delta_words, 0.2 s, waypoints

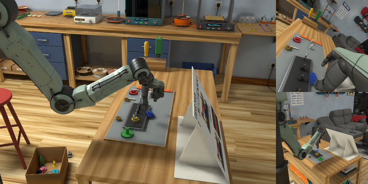R 70 648 1125, 1 100 4, 58 -4 81, 36, tips 19 18 149, 20 95 150, 8 52 89, -13 48 80. Base. Camera 740, 1 47 88, 100 -1 0

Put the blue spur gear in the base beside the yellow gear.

R down 2 ccw 9 open 1t500500500i500499500m500500500r500500501 B500500500
